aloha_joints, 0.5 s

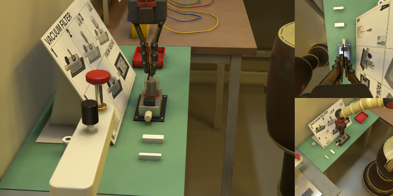R joints -38 10 39 85 3 47 -67, 466 358 133, -3 2 -100, 97 24 -3, 3. Torso joints 255. Camera 76 1458 616, 31 -84 -44, -94 -33 -1
[-0.670, 0.176, 0.685, 1.476, 0.046, 0.817, -1.178, 0.02, 0.255]

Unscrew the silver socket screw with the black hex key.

[-0.679, 0.159, 0.692, 1.498, 0.034, 0.823, -1.546, 0.00, 0.255]
